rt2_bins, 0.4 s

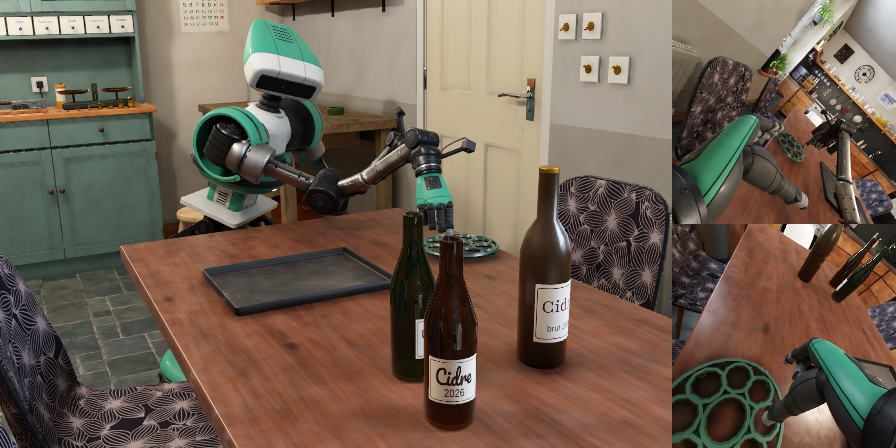R 721 -347 811, 9 12 -99, 39 -92 -7, 56, tips 14 -5 125, 15 88 128, 6 43 74, -10 40 66, -21 39 59. L 541 51 917, -3 -99 -13, -100 4 -3, 96, tips 15 12 123, 21 -106 124, 4 -106 125, -13 -107 122, -28 -104 102. Camera 1049 -1852 1238, -35 90 -25, 93 36 -3

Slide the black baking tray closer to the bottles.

0 137 69 144 134 90 96 87 128 128 128 128 133 126 128 128 128 128 128 128 128 128 128 128 128 128 128 128 128 0 128 128 128 128 128 128 128 128 128 128 128 128 128 128 128
